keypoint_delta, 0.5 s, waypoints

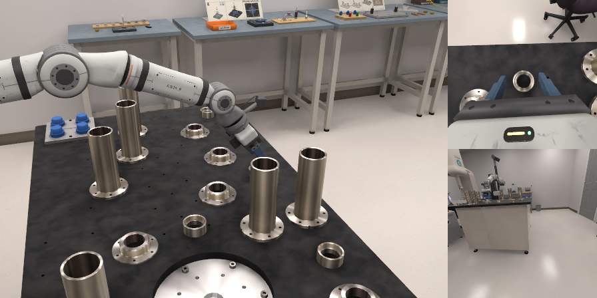R 95 563 1032, 49 85 20, 38 0 -92, 70. Base. Camera 1420, 0 46 89, 100 1 0

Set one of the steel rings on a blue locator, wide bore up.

R500540498
